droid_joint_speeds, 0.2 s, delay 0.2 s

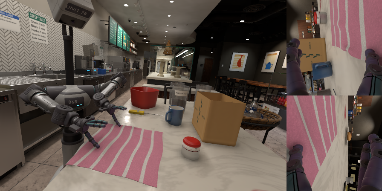R joints 107 5 46 43 29 -10 -77, 594 -11 926, 78 56 -27, 22 15 96, 83, tips 0 -49 96, 8 49 97, -8 46 99. L joints 125 21 50 104 41 75 -65, 482 133 925, 91 30 -29, -28 -8 -96, 83, tips 0 49 97, 8 -49 97, -8 -49 97. Torso joints 169. Camera 1007 -164 1176, -76 61 -22, 61 79 8

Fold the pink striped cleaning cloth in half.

[0.17, 0.08, 0.06, 0.46, -0.01, 0.22, -0.03, 0.00, 0.000, 0.000, 0.000, 0.000, 0.000, 0.000, 0.000, 0.000, 0.000, 0.12, 0.08, -0.02, 0.33, 0.12, 0.27, 0.14, 0.00, 0.000, 0.005, -0.005, 0.000, 0.000, 0.000, 0.000, 0.000, 0.000, 0.000]
